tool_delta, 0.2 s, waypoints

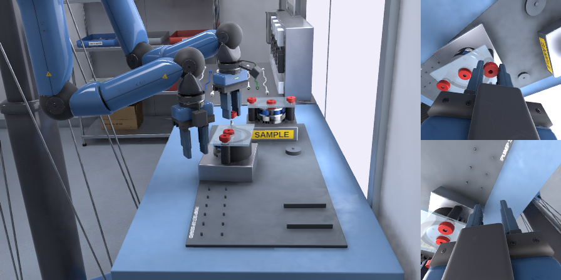R -59 434 1036, 1 100 0, -87 1 -49, 37. L 43 404 1240, 0 100 0, 75 0 66, 29. Base. Camera 560, -2 37 93, 100 5 0

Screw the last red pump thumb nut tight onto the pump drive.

R500500507500500500500 L495496500501500501491 B500500500
